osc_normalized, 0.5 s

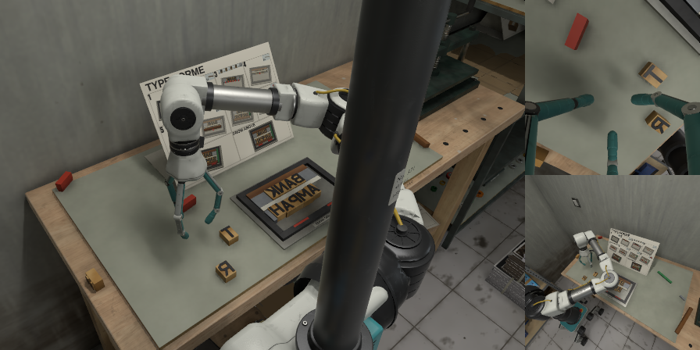R 467 -115 91, -9 5 -100, -99 -11 8, 61, tips 0 -37 200, 32 19 199, -32 19 200. Base. Camera -117 242 854, 53 -52 -67, -66 -75 5

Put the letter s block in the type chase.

[0.078, 0.412, -0.001, -0.080, 0.054, 0.524, 0.30, 0.000, 0.000, 0.000, 0.000, 0.000, 0.000, 0.000, 0.000, 0.000, 0.000, 0.000, 0.000]
